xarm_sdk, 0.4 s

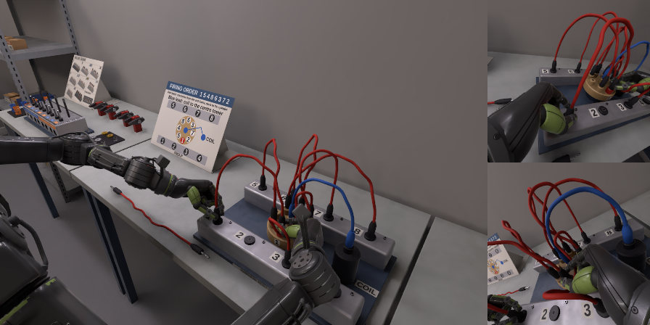R 523 -383 125, 21 89 -41, 96 -27 -9, 2, tips 16 35 124, 17 59 126, 6 45 63, -10 43 56, -22 42 51. L 471 -208 99, 0 -76 -65, -100 1 -1, 1, tips 18 -36 123, 16 -58 125, 7 -45 63, -10 -43 56, -22 -42 51. Base. Camera 69 -655 602, 65 57 -50, 65 -76 -2
right.set_servo_cartesian([522.6, -383.2, 124.8, -168.2, -65.3, 63.5])
right.set_gripper_position(19)
right.move_thumb(15.9, 34.9, 124.0)
right.move_index(17.3, 59.2, 126.2)
right.move_middle(6.4, 44.7, 62.8)
right.move_ring(-10.1, 43.4, 55.8)
right.move_little(-21.7, 41.8, 50.8)
left.set_servo_cartesian([470.8, -207.9, 99.2, -179.4, -49.6, -91.0])
left.set_gripper_position(5)
left.move_thumb(18.0, -36.0, 122.8)
left.move_index(16.4, -57.9, 125.0)
left.move_middle(6.7, -45.3, 62.7)
left.move_ring(-10.0, -43.3, 55.5)
left.move_little(-21.8, -41.9, 50.7)
base.move(0.0, 0.0, 0.0)

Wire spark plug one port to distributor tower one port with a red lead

right.set_servo_cartesian([521.8, -381.5, 111.7, -165.6, -64.4, 61.3])
right.set_gripper_position(0)
right.move_thumb(15.7, 37.7, 122.1)
right.move_index(17.4, 55.6, 122.7)
right.move_middle(6.4, 43.7, 69.0)
right.move_ring(-10.1, 41.4, 61.8)
right.move_little(-20.7, 39.8, 55.8)
left.set_servo_cartesian([470.5, -206.8, 93.9, -180.5, -49.1, -90.0])
left.set_gripper_position(6)
left.move_thumb(17.3, -33.6, 123.0)
left.move_index(15.5, -59.9, 125.0)
left.move_middle(6.6, -45.3, 62.7)
left.move_ring(-10.2, -43.6, 55.3)
left.move_little(-21.4, -41.9, 50.7)
base.move(-0.1, 0.0, 0.0)
